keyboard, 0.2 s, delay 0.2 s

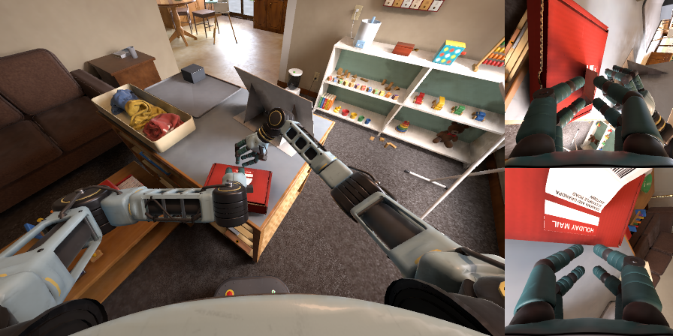R -44 506 428, -61 79 -8, -78 -62 -10, 13, tips 19 -15 132, 19 14 131, -19 14 131, -19 -14 131. L -52 462 298, -4 71 71, -4 -71 70, 11, tips 18 14 131, 19 -13 131, -19 -13 131, -19 14 131. Base. Head -3 53. Camera 1418, 0 80 60, 100 0 0

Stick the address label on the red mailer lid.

R> d2 r7 s1 thumb 0 1 -1 L> middle 0 -2 0
